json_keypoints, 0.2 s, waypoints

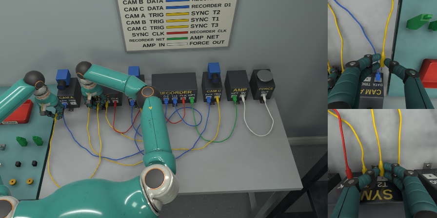R 617 -37 832, 0 1 -100, 18 98 1, 5, tips 0 -13 145, 12 9 146, -12 10 147. L 574 142 869, 0 0 -100, 17 99 0, 6, tips 0 12 145, 12 -11 146, -12 -12 146. Base. Camera -238 -202 1913, 57 -10 -81, -21 -98 -3
{"right": {"points": [617.1, -37.9, 952.0, 615.0, -49.7, 831.9, 619.5, -24.6, 832.0], "thumb": [0.0, -13.3, 145.0], "index": [11.5, 9.1, 146.4], "middle": [-11.5, 9.5, 146.6]}, "left": {"points": [574.2, 142.3, 989.0, 576.6, 154.9, 869.0, 572.1, 129.4, 869.1], "thumb": [0.0, 11.9, 145.3], "index": [11.5, -10.6, 145.7], "middle": [-11.5, -11.5, 146.2]}, "base": [0.0, 0.0, 0.000]}

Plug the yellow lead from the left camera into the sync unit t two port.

{"right": {"points": [619.1, -40.3, 952.0, 617.1, -49.4, 831.9, 620.5, -29.7, 832.0], "thumb": [0.0, -4.1, 141.5], "index": [11.5, 1.5, 143.4], "middle": [-11.5, 1.5, 143.4]}, "left": {"points": [574.4, 141.5, 989.4, 576.3, 151.3, 869.4, 572.8, 131.6, 869.4], "thumb": [0.0, 2.9, 141.7], "index": [11.5, -2.8, 142.2], "middle": [-11.5, -5.0, 143.6]}, "base": [-0.4, 0.0, 0.000]}
